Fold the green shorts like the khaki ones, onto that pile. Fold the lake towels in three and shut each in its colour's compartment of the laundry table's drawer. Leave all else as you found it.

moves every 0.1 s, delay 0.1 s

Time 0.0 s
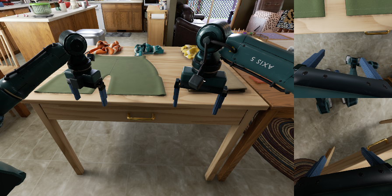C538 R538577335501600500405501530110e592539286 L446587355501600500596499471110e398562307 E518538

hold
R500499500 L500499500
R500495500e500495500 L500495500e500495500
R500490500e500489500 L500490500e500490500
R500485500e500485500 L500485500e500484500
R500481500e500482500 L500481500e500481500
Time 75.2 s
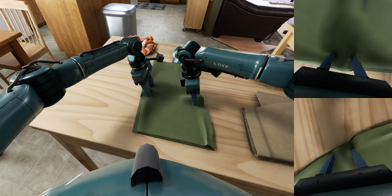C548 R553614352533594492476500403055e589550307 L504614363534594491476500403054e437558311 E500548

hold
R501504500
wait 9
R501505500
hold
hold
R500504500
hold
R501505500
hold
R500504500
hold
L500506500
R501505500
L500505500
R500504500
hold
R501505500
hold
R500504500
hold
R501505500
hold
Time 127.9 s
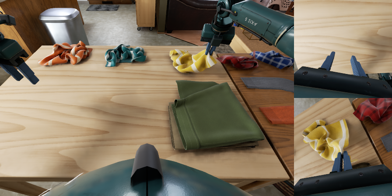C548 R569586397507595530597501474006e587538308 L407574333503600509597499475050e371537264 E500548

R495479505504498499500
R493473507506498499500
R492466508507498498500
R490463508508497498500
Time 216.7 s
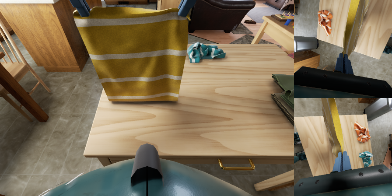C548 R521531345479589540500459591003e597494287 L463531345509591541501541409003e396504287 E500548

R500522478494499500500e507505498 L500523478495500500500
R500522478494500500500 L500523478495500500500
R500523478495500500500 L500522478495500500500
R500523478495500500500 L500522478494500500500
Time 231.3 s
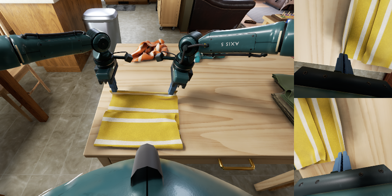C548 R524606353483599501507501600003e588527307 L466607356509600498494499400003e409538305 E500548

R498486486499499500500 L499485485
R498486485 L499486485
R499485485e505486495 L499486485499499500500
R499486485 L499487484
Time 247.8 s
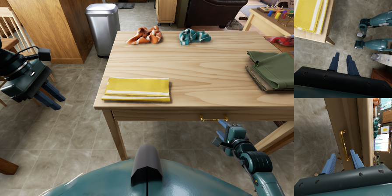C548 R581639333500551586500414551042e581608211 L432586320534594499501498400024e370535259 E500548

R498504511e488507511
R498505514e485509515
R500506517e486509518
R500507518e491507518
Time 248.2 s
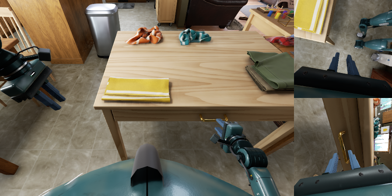C548 R580640338500551586500414551032e576611215 L432587320534594499501498400024e370535259 E500548

R499508516e497504517
R500508514e499503514
R500507510e500502511
R500505507e500501507
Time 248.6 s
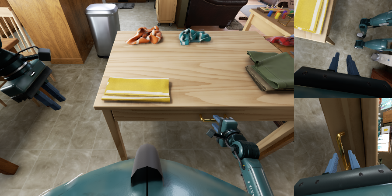C548 R580644345500551586500414551032e574613223 L432587320534594499501499400024e370535259 E500548

R500503503e500501504
Re500501501
R500500500
R500499500500499500468
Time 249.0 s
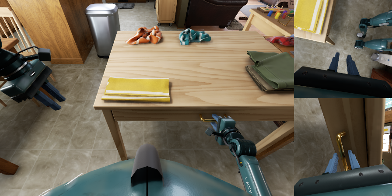C548 R580645347500551586500414551032e574613224 L432586320534594499501498400024e370535259 E500548

hold
R500500500500500500500
hold
hold
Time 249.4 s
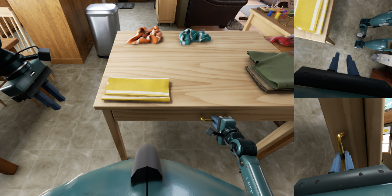C548 R580645347499551586499414551012e575613224 L432586320534594499501498400024e370535259 E500548

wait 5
R500500499
R500500497
R500500492
R500500488
R500500485
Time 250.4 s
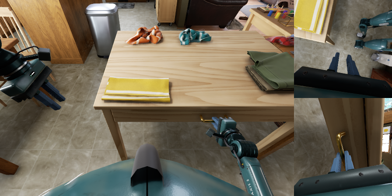C548 R580645345499551586500414551012e575613223 L432586320534594499501498400024e370535259 E500548

R500500483
R500500481
R500500481
R500500482
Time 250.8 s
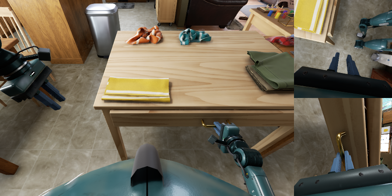C548 R580645338499551586500414551012e575611216 L432586320534594499501498400024e370535259 E500548

R500500482
R500500482
R500500482
R500500482
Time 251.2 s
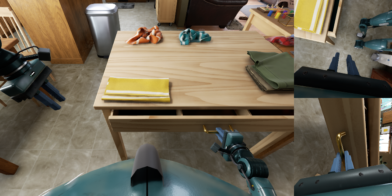C548 R580645330499550586500414550012e576609209 L432586320534594499501498400024e370535259 E500548

R500500482
R500500482
R500500482
R500500482
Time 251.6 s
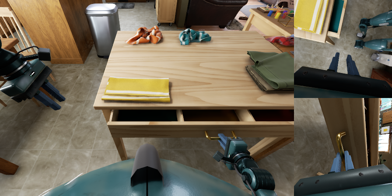C548 R580645323499550586500414550012e576606202 L432586320534594499501498400024e370535259 E500548

R500500482
R500500482
R500500482
R500500482500501500500
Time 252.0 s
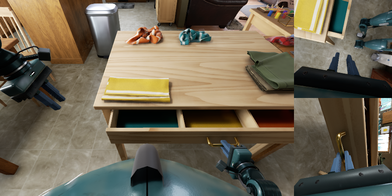C548 R580645315499550586500414550012e576601195 L432586320534594499501498400024e370535259 E500548

R500500482
R500500482
R500500482
R500500482
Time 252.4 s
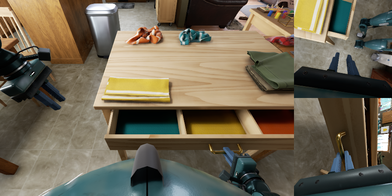C548 R580645307499550586500413550012e577597189 L432586320534594499501498400024e370535259 E500548

R500500482
R500500483
R500500484
R500500487
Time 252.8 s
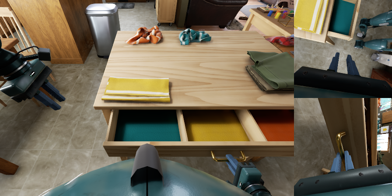C548 R581645300499550587500413550012e577591183 L432586320534594499501498400024e370535259 E500548

R500500491
R500500495
hold
hold
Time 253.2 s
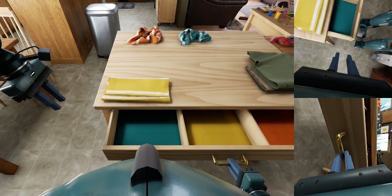C548 R581645297499550587500413550012e578588180 L432586320534594499501498400024e370535259 E500548

hold
R499500497500500501500
R499500495
R499500492
R500501490
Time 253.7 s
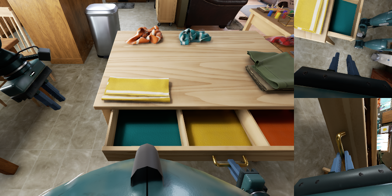C548 R581645296499550587500413550012e578587179 L432586320534594499501498400024e370535259 E500548

R500500486
R499501484
R499500483
R499501483
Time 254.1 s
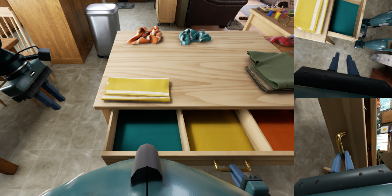C548 R581645291499550587500413550012e579583176 L432586320534594499501498400024e370535259 E500548

R499500484
R499500485
R499500488
R499500491
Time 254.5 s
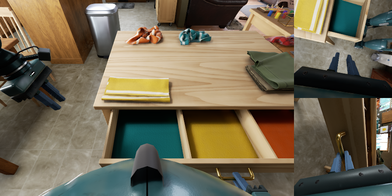C548 R581645284499550587500413550012e580577173 L432586320534594499501498400024e370535259 E500548

R499500494
hold
hold
hold
